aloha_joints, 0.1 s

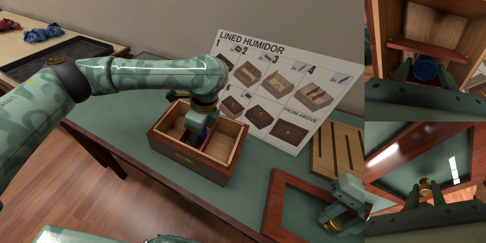R joints 94 89 -103 132 -109 98 45, 262 -331 42, -34 24 -91, -58 -82 0, 27. L joints 93 14 -87 99 120 -112 11, 449 7 77, 0 0 -100, 94 -34 0, 61. Torso joints 279. Base. Camera 166 12 469, 63 11 -77, 17 -99 0
[1.617, 0.250, -1.526, 1.721, 2.089, -1.955, 0.184, 0.55, 1.643, 1.559, -1.801, 2.303, -1.899, 1.710, 0.781, 0.25, 0.279, 0.000, 0.000, 0.000]

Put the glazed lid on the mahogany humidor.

[1.621, 0.250, -1.526, 1.719, 2.095, -1.957, 0.184, 0.62, 1.641, 1.556, -1.802, 2.302, -1.899, 1.706, 0.785, 0.16, 0.279, 0.000, 0.000, 0.000]
